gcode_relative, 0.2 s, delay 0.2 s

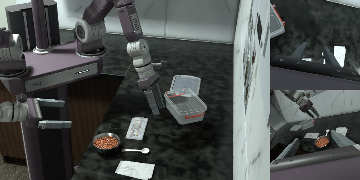R 386 -99 211, 17 95 -28, 96 -22 -15, 110. L 479 271 160, 40 14 -91, 57 -81 13, 58. Camera 1590 -568 1036, -73 47 -49, 54 84 1

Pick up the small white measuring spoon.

T1 G91 G1 X0.3 Y-0.7 Z-0.2
T2 G91 G1 X1.3 Y-35.6 Z-22.5 A3.5 B-0.3 C3.3 S50.0
